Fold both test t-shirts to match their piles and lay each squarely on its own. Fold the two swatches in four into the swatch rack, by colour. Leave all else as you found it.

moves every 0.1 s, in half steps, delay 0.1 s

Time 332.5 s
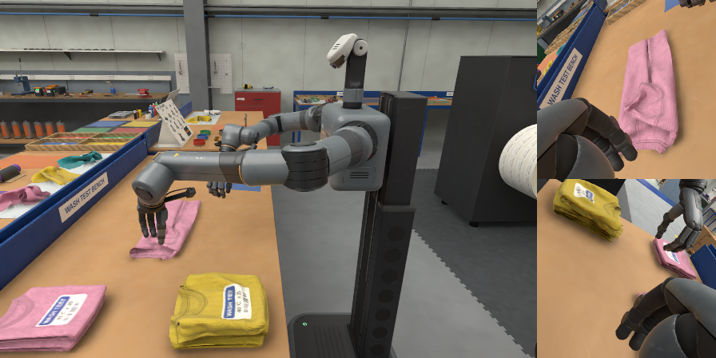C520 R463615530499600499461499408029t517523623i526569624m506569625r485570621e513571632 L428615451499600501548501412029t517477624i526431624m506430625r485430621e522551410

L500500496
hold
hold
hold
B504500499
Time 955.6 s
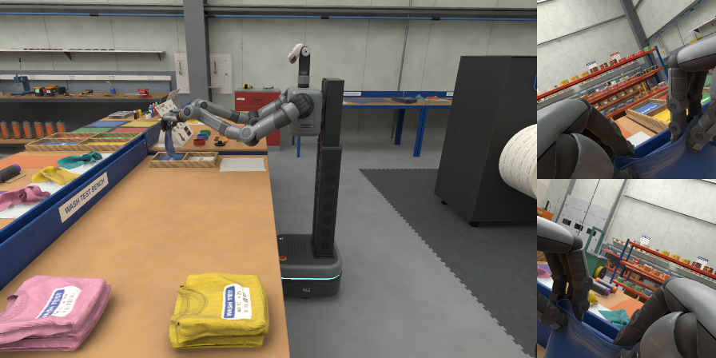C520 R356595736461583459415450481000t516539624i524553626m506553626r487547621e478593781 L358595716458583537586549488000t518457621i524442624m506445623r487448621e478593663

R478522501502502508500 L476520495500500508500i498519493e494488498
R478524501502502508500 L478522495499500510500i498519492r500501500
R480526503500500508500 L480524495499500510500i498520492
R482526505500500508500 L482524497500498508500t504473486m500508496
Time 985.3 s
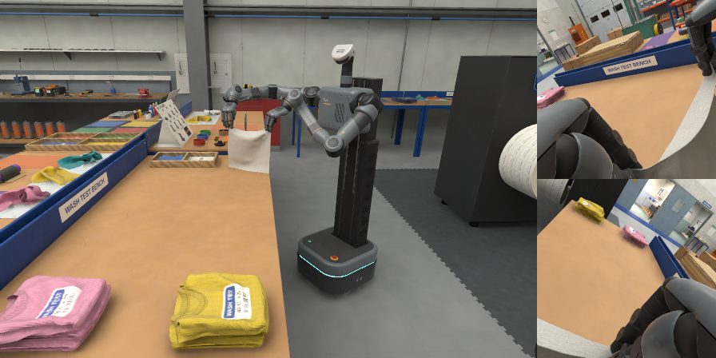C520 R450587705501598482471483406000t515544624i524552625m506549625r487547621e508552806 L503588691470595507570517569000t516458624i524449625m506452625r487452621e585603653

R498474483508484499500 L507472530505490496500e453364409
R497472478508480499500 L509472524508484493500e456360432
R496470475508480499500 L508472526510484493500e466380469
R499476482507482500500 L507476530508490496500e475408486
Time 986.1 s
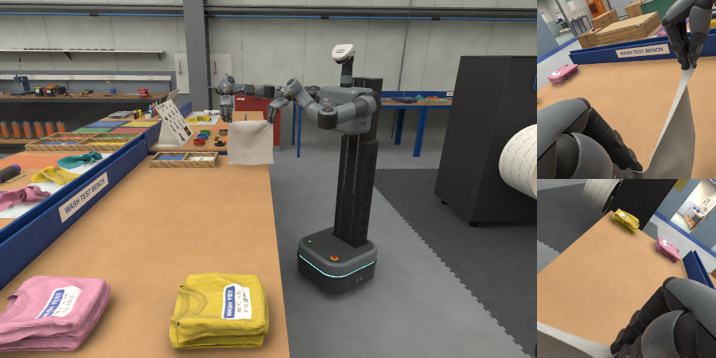C520 R449579699505600492491492401000t515544624i524551625m506549625r487547621e501551790 L505579702473596511560508579000t516458623i524449625m506452625r487452621e572566640

hold
hold
hold
hold
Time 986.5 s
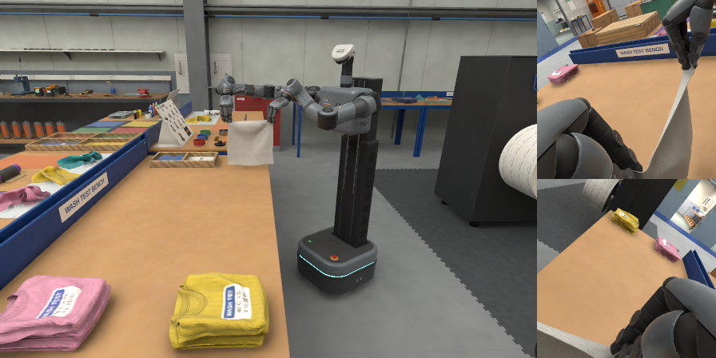C520 R449579699505600492491492401000t515544624i524551625m506549625r487547621e501551790 L505579702474596511560508579000t516458623i524449625m506452625r487452621e572567640

hold
hold
hold
hold
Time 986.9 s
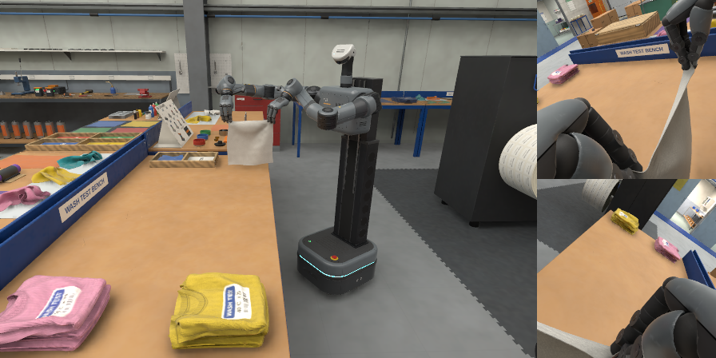C520 R449579699505600492491492401000t515544624i524551625m506549625r487547621e501551790 L505579702474596511561508579000t516458623i524449625m506452625r487452621e572567640

hold
hold
hold
hold
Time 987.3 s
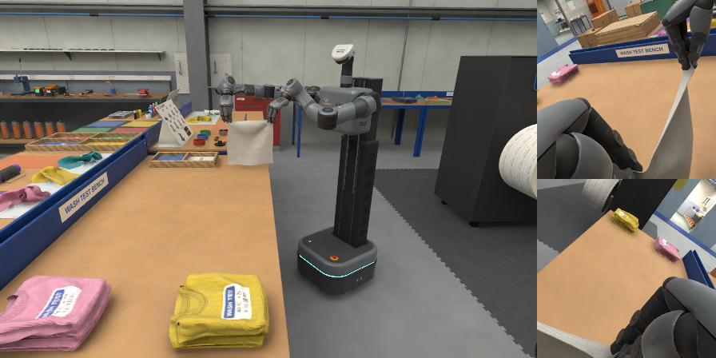C520 R449579699505600492491492401000t515544624i524551625m506549625r487547621e501551790 L505579702474596511561508579000t516458623i524449625m506452625r487452621e572567640

hold
hold
hold
hold
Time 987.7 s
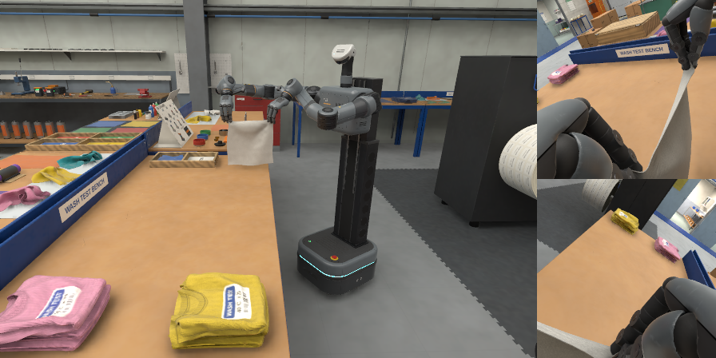C520 R449579699505600492491492401000t515544624i524551625m506549625r487547621e501551790 L505579702474596511561508579000t516458623i524449625m506452625r487452621e572567640

hold
hold
R501504498 L501506498e503494492
R500512497 L501512498e504492491
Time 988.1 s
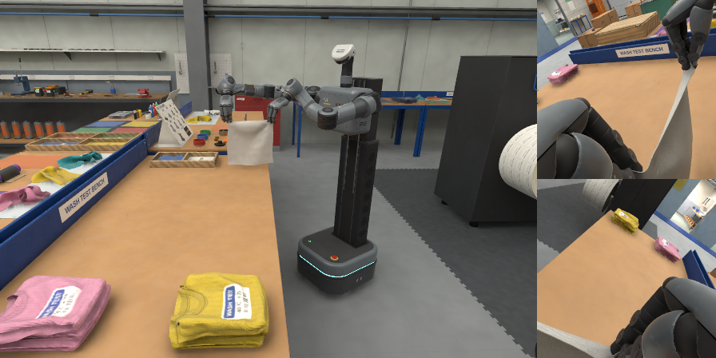C520 R449579699505600491491492401000t515544624i524551625m506549625r487547621e501551790 L505579702474596511561508579000t516458623i524449625m506452625r487452621e572567640

R500520493 L501518496499500502500e507492488
R502522491497500500500 L502524491e508492486
R501524488 L501524488499500502500e509492484
R501522488497500500500 L501522486497500500500e510490483
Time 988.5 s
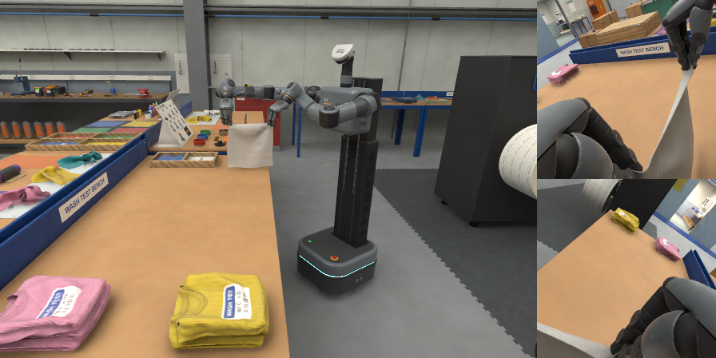C520 R449583697505599490491491401000t515544624i524551625m506549625r487547621e501553790 L505584700473596510560509579000t516458623i524449625m506452625r487452621e573565638

R501522486497500500500 L500522483496500502500e512488481
R500522483497500500500 L500522483e513488480
R501522478 L500522480e515480476
R501520476 L501520476e515474476
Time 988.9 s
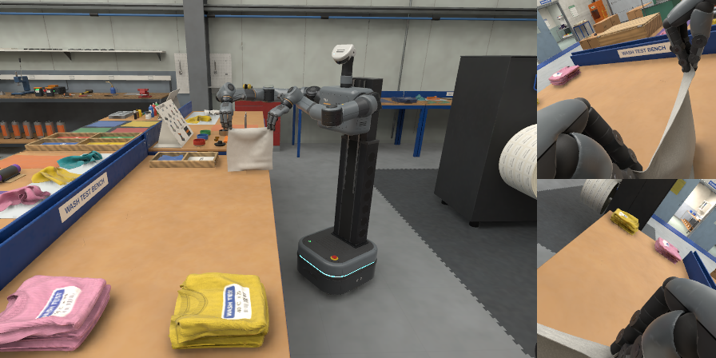C520 R449588694505599489491489401000t515544624i524551625m506549625r487547621e501555789 L505588697471596508560511579000t516458623i524449625m506452625r487452621e575562634

R503518472 L502518471e517484478
R504516471 L501518468
R504514468 L503518467
R503518467 L501518466
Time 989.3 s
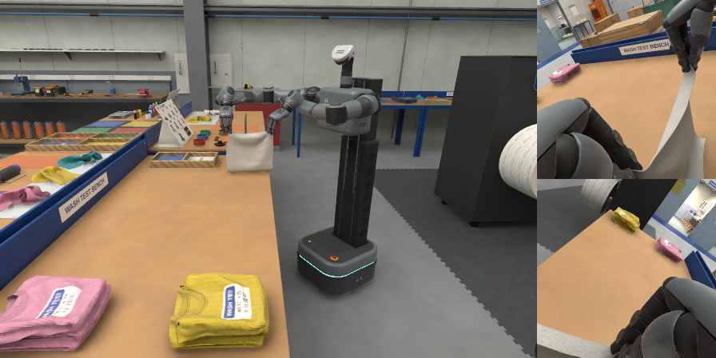C520 R450592688505599489491489401000t515544624i524551625m506549625r487547621e500558785 L505593690472596508560511579000t516458623i524449625m506452625r487452621e579559629

R502518464 L502518464
R502518464 L504518465
R503520467 L505518466
R503520467 L504520468
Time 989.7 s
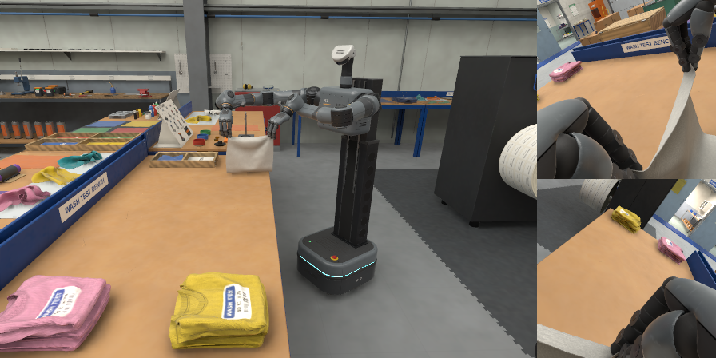C520 R450596680505599489491489401000t515544624i524551625m506549625r487547621e499560779 L506597683472596508560511579000t516458623i524449625m506452625r487452621e585562624

R504520465 L503522467
R504522465499500502500 L501520466
R502524464 L501522463499500502500e525498484
R501524463497500500500 L501522463e528502483
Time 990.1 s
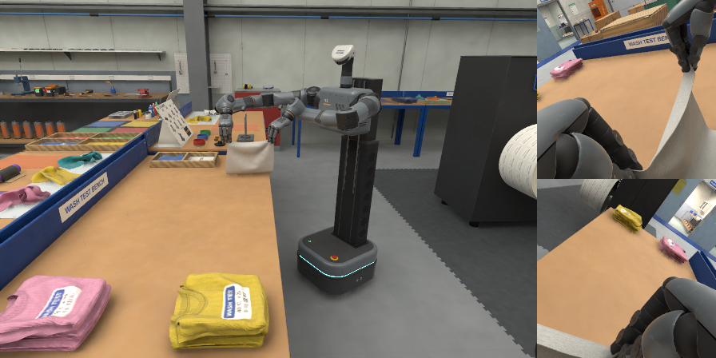C520 R451601672505599488491489401000t515544624i524551625m506549625r487547621e498562772 L506601675472596508560511579000t516458623i524449625m506452625r487452621e590564620

R501524463 L503522462e528518486
R503524467 L504524465
R503522467 L501522466499500502500
R501522468 L501524468
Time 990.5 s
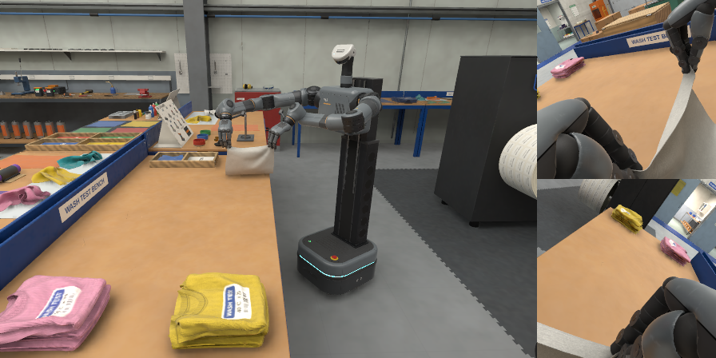C520 R451606664505599487491488401000t515544624i524551625m506549625r487547621e499564765 L506606667471595508560512579000t516458623i524449625m506452625r487452621e596566617

R502522471499500502500 L503524472
R502520474 L504524475
R501522476497500500500 L502524477499500502500
R501522478 L501524478
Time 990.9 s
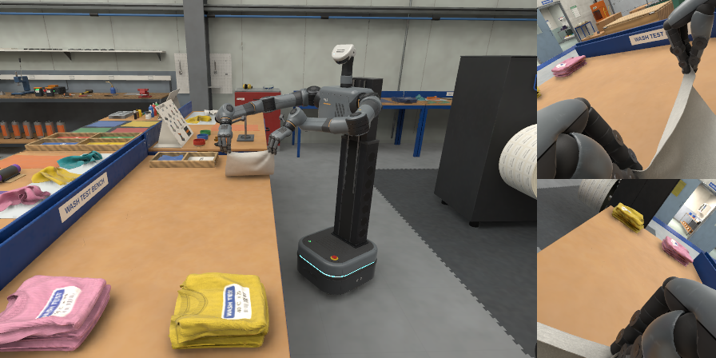C520 R451611658505599487492487401000t515544624i524551625m506549625r487547621e500566758 L507612661470595507560513579000t516458623i524449625m506452625r487452621e601568614

R500524483 L501524478
R500524483499500502500 L502524481499498502500
R501520486 L502518487
R502512491 L502512491
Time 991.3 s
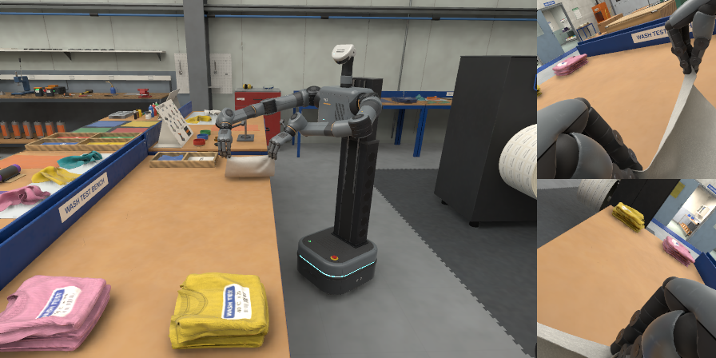C520 R451616654505599486492486401000t515544624i524551625m506549625r487547621e501569753 L507617657469595506560514579000t516458623i524449625m506452625r487452621e604570613

R501506496 L501506496
R501502498498500499500
L500500500
hold
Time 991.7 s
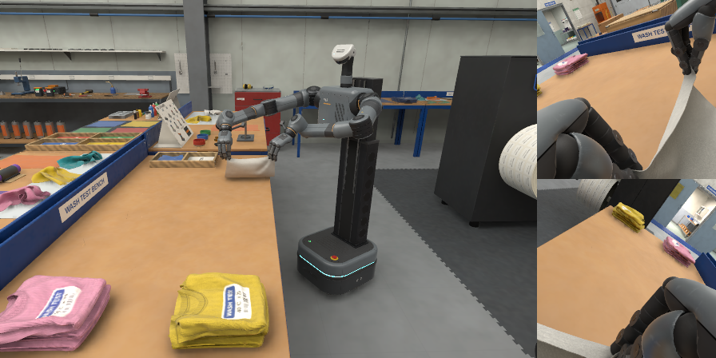C520 R452618653505599485491485401000t515544624i524551625m506549625r487547621e502570752 L507618656469595506560514579000t516458624i524449625m506452625r487452621e605570613

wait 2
R500504503 L500504503497500500500
R498510506497500500500 L500508507
R499514512496500502500 L499514512498500503500
R501518516496500502500 L498518516498500503500e491506506
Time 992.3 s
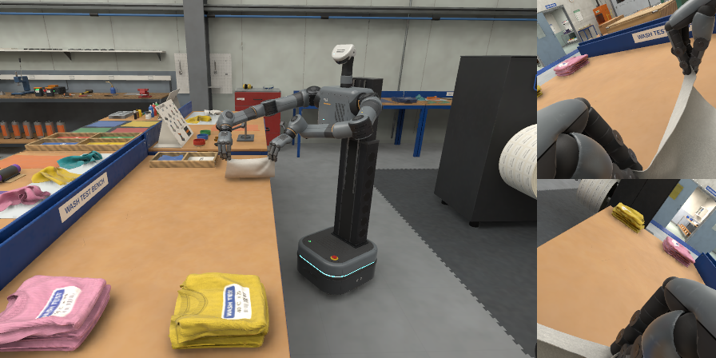C520 R451619654505599484491485402000t515544624i524551625m506549625r487547621e502571752 L507619657469595505560515579000t516458624i524449625m506452625r487452621e604571614

R501520516494500501500 L501520518496500502500
R501520516494500501500 L500516520495500504500
R501520516494500501500 L499518522495500504500
R501518516496500499500 L497516520495500504500
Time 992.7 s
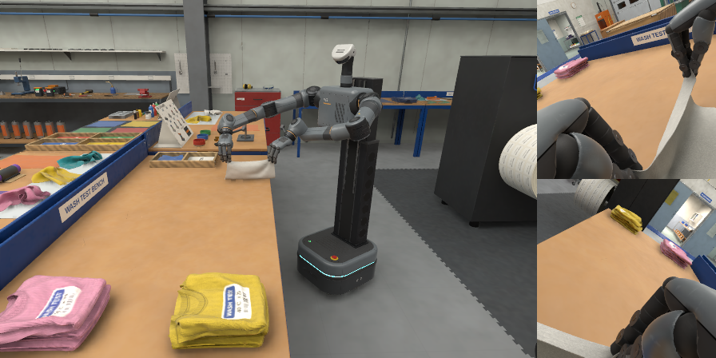C520 R451623657504598481491481402000t515544624i524551625m506549625r487547621e502574758 L507623660467594502560519578000t516458624i524449625m506452625r487452621e602573616

R501518518496500499500 L500518523
R500514520493500500500 L504518525496500505500
R499514524492500501500 L502516527494500505500
R501516528493500502500 L500514530495500504500
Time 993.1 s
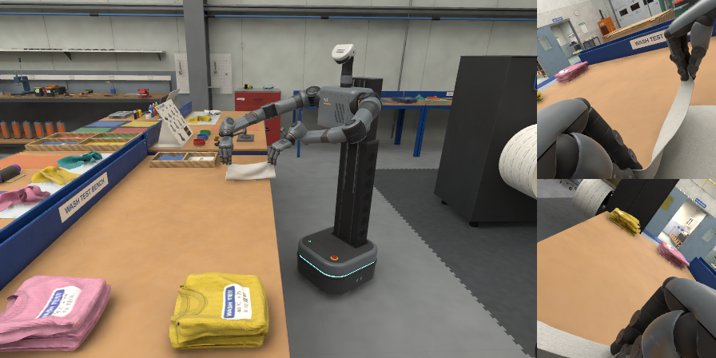C520 R451627661504597476491477403000t515544624i524551625m506549625r487547621e502578762 L507627665464593499559523577000t516458624i524449625m506452625r487452621e599577618

R500516530493500500500 L499514532495500504500
R498516529493498500500 L499514532495500504500
R497516528494498501500 L500514530495500504500e478510519
R498514526494500501500 L500514530495500504500e478508519
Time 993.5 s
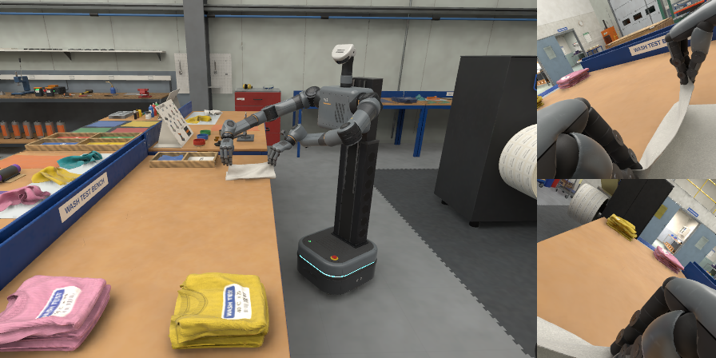C520 R451630667503596471492472404000t515544624i524551625m506549625r487547621e504582769 L507630672462592495558528576000t516458624i524449625m506452625r487452621e595581623

R499514524493500500500 L500514527495500504500
R499514524t504518493 L499514524496500505500
R500516523494500501500 L501516526496500505500
R500514520494500501500 L500518523495500504500
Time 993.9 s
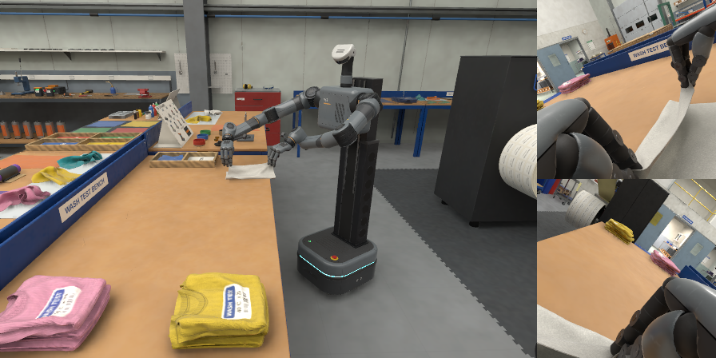C520 R451633672503594467492468406000t515544624i524551625m506549625r487547621e505585774 L506633678459591492557533575000t516458624i524449625m506452625r487452621e590583627

R500516520496500499500 L499518522
R500516520494500501500 L499516522496500502500
R500518520494500501500 L499516522495500504500
R500516517494500501500 L500516520496500505500
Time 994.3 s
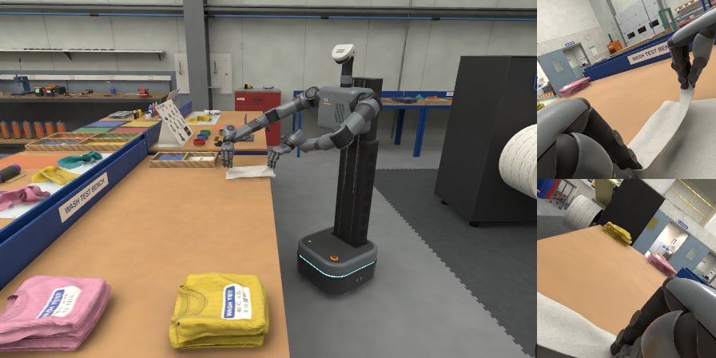C520 R451637676503593463492464407000t515543624i524550625m506549625r487547621e507589778 L506637682457590489557536574000t516458624i524449625m506452625r487452621e588587631

R500516517496500499500 L501516518498500503500
R500516517496500499500 L501516516496500502500
R500512513 L500514513496500502500e490502513
R500510510497500500500 L501510508
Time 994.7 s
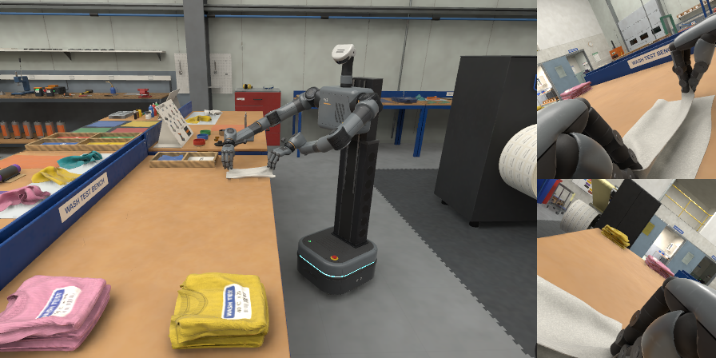C520 R450640680503592460492460409000t515543624i524550625m506549625r487547621e509592780 L506640686455588486556540573000t516458624i524449625m506452625r487452621e586589635

L501504506499500502500
hold
hold
hold
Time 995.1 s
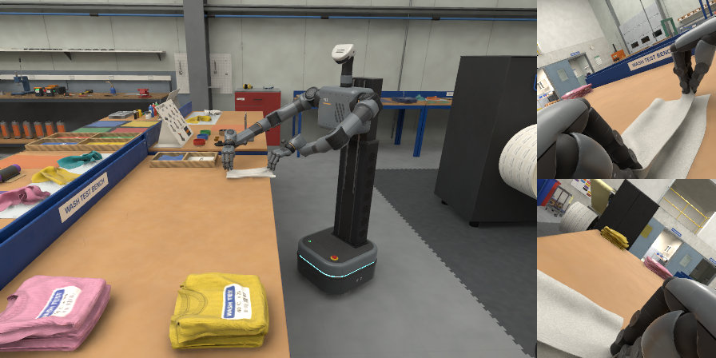C520 R450641681502591459492459409000t515543624i524550625m506549625r487547621e510593781 L506642688454587485555542572000t516458624i524449625m506452625r487452621e585590637

Rt504518494i499490496 Lt506468483i498521490m500510494
Rt503508497i500498499m500502499r499507501 Lt504480491i499511495m500500498r499493501
Rt502488500i501512501m500517501r498520502 Lt502504499i501491500m500484501r499484501
Rt502477500i502523501m500527502r497528501 Lt502518500i502481500m500474501r498473501
Rt503479500i502523500m500523500r498519499 Lt501527501i502478500m500477500r498481500
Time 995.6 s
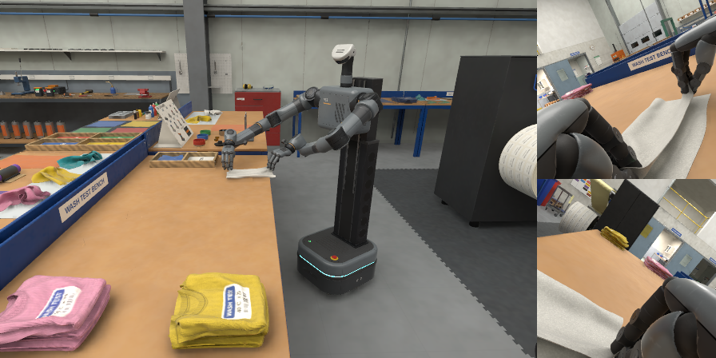C520 R450641681502591459492459409002t515539624i524556626m506558625r486560623e510593781 L506642688454588485555541572000t516459623i524445625m506443625r486441622e585590637

Rt501482499i502517498m500513498r499509498 Li502481499r499492499
Rt500492499i501507499m500504498r500503499 Lt500510500i501491499m500495499r500496499
Li500497500r500497499
Ri500499500
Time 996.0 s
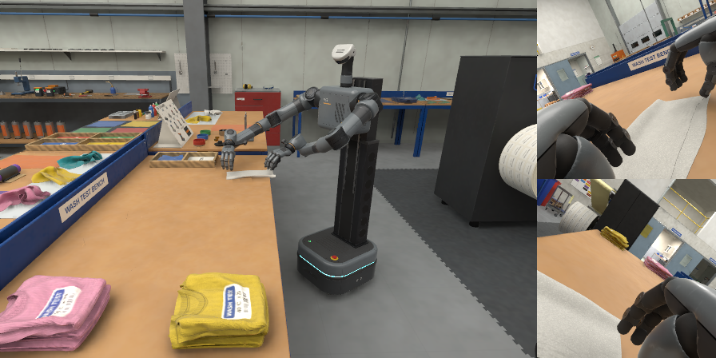C520 R450641681502591459492459409042t517518623i526576625m506576624r485575621e510593781 L506642688454588485555541572042t517483624i526424624m506425624r485426621e585590637

Ri500499500
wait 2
R500498503 L500498503
R500496507 L502498507
R498496509 L503496512
R497494510 L505496516
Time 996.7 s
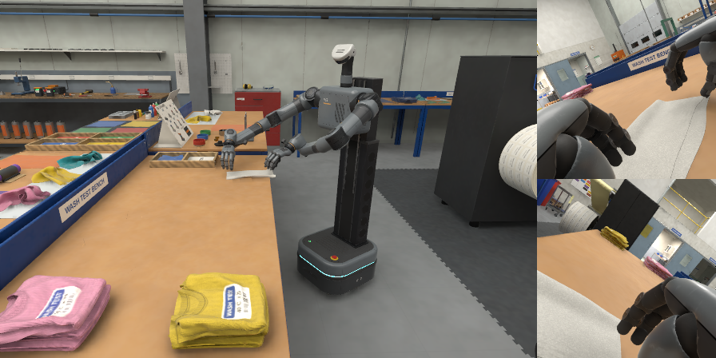C520 R450641682502591459492459409042t517517623i526576625m506576624r485575621e510593782 L506641688454588485555541572042t517483624i526424625m506424624r485424621e584590637

R496492512 L506496515
R496494515 L505494514
R496496512 L503494512
R497496508 L503496510
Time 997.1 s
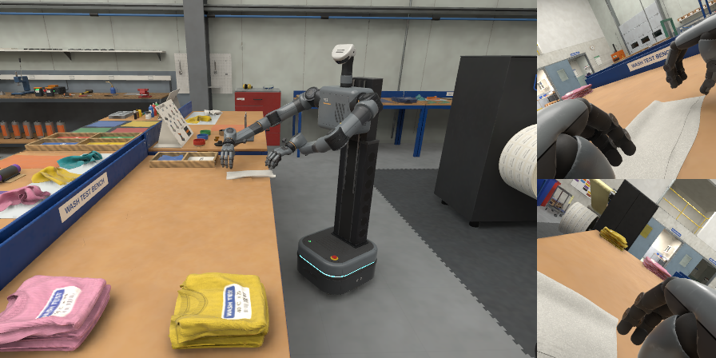C520 R449639685502591459492459409042t517517623i526576625m506576624r485575621e510592784 L507640692454588485555541572042t517483624i526424625m506424624r485424621e584591639

hold
L502500501
hold
hold
R504492505500504500500r500501500 L504490498500504500500
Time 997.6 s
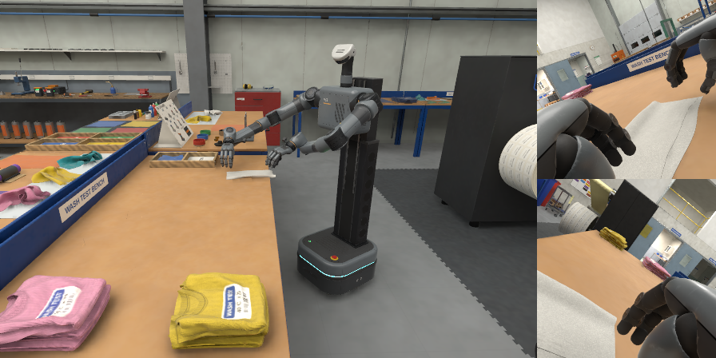C520 R449639686502591459492459409042t517517623i526576625m506576624r485575621e510592784 L507640693454588485555541572042t517483624i526424625m506424624r485424621e583591639

R507482510498508499500i500501500 L508482496500506500500m500499500r500499500
R515470514498512499500 L513472492499510502500
R521466516497516500500t500499500m500501500r500501500 L517468490499514502500t500501500i500499500m500499500e511472466
R524472518496518499500 L518476486499516502500e515468461
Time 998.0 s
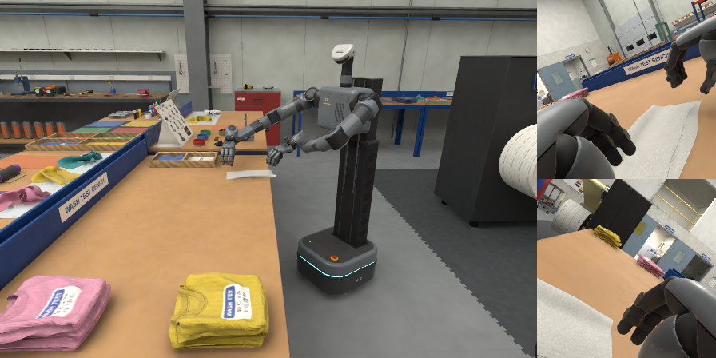C520 R450636687501591458487459410042t517517623i526576625m506576624r485576621e511590790 L509636692453587487558542569042t517483624i526424625m506424624r485423621e585589636

R527482520496518499500 L518488483498520499500m500499500r500499500
R529488522496516499500 L516496479500524497500
R532492521493516500500t500499500i500501500r500501500e528500549 L514498475501528496500
R536494522493518500500e531502549 L513500472501532496500
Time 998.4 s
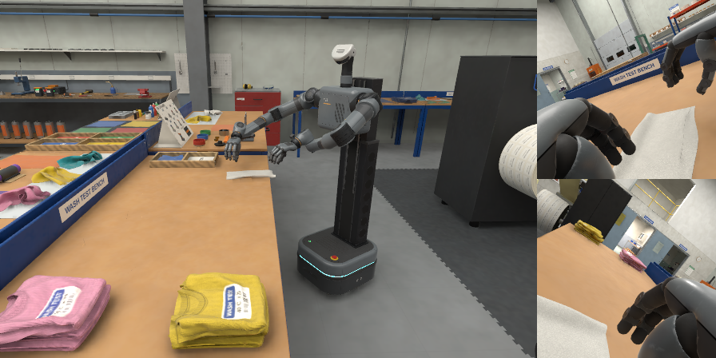C520 R456631692495590456475456414044t517517623i526577625m506577624r485577621e514588802 L513633688452587493568542560044t517484624i526423625m506423624r485423621e589582627

R542496524494518501500m500501500e529490552 L514500471501532496500t500501500i500499500
R546496522494516501500 L513498470501530496500
R546496519493516500500 L513498470501530496500m500499500r500499500
R550498517493516500500 L512500471501530496500e548454466
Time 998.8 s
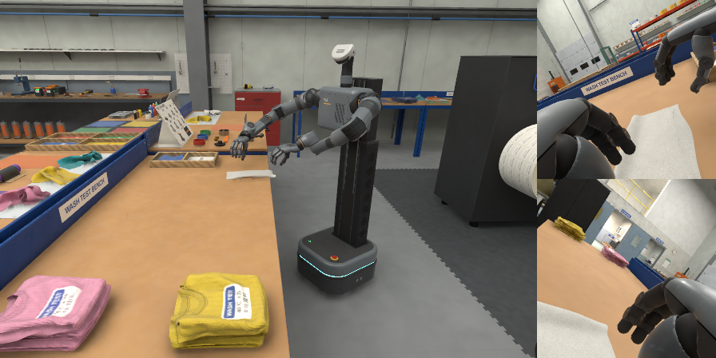C520 R464630697488587453464452420045t517516623i526577625m506578624r485578621e520585813 L516633683455589504582540542045t517484624i526422625m506423624r485422621e599573616

R554498515494518501500t500499500i500501500r500501500 L512500471501530496500e547454471
R554500511494518501500 L512498471501532496500e548460476
R554500508493516500500t500499500i500501500m500501500r500501500 L512498471501530496500t500501500i500499500m500499500r500499500e548464479
R561502506490518503500 L512500471502528501500
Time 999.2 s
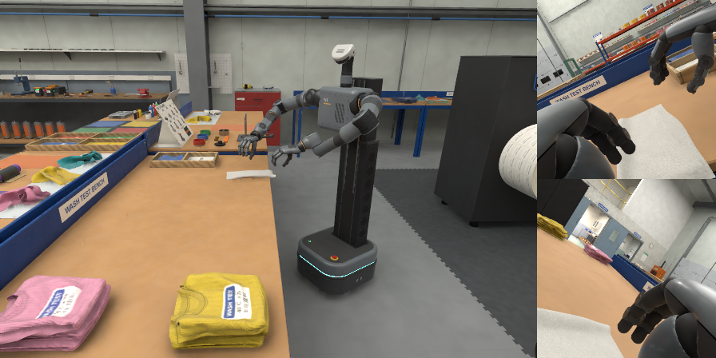C520 R475629700481585450454448428046t517516623i526578625m506578624r485578621e523577821 L518633677460590514590537522046t517484624i526422625m506422624r485422621e610563610

R568504503491522506500t500499500i500501500m500502500r500501500 L512502474501526506500t500502500i500498500m500499500r500499500
R577508498490522507500i500501500m500501500r500501500 L515508474500522510500i500499500r500499500
R585514494488522509500t500498500i500502500m500501500r500502500e518546499 L515512474499522512500i500499500m500499500r500499500
R588520494486524509500e525568494 L515516476499522512500i500499500r500499500
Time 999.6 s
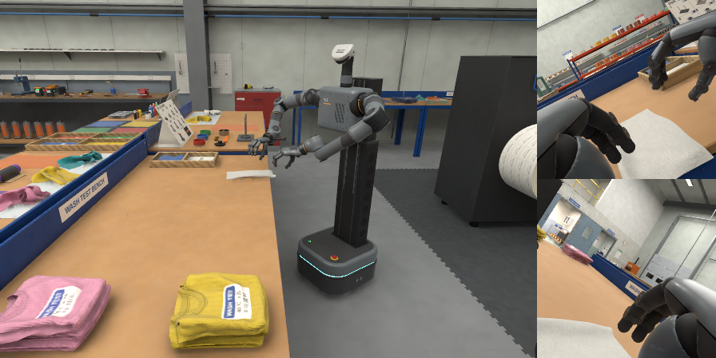C520 R489630700471580448446441440048t517515623i526579625m506580624r485579621e525575823 L521633671460589522592540504048t517486624i526421625m506421624r485421621e621562607

R582518494487522510500t500498500m500501500 L512516481500522510500t500501500m500499500r500498500
R564516495490518507500i500501500 L510514487501518508500i500499500m500499500r500499500
R540514497494514505500 L505512494500514507500
R528516499495512504500 L499512504500514507500
